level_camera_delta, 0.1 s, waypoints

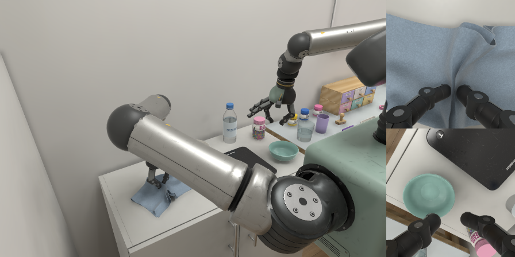R 292 516 960, -7 99 12, -93 -10 34, 21, tips 0 -20 145, 23 102 129, 0 19 146, -23 102 129. L -150 663 801, 1 100 1, -65 1 -76, 4, tips 0 15 145, 23 -84 143, 0 -7 147, -23 -79 144. Camera 1510, -3 49 87, 100 5 0

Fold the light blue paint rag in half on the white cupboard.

R500500500500500500499t500500500i500499501m500499500r500499501 L500500500501500499496t500491497i500497498m500514494r500501501
